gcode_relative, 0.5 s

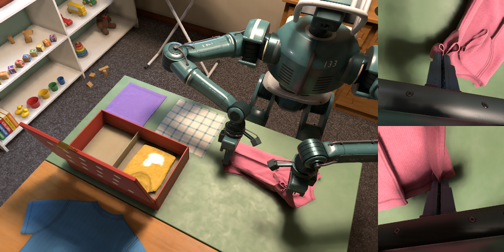R 441 -167 29, 34 0 -94, 94 -1 34, 3. L 506 61 98, 2 0 -100, -100 -4 -2, 3. Base. Camera 993 -67 946, -56 -25 -79, -40 92 -1

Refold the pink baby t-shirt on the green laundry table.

T1 G91 G1 X0.0 Y0.0 Z0.0 A0.0 B0.0 C0.0 S0.0
T2 G91 G1 X-29.1 Y-7.5 Z-3.8 A-0.3 B-2.9 C3.6 S1.2
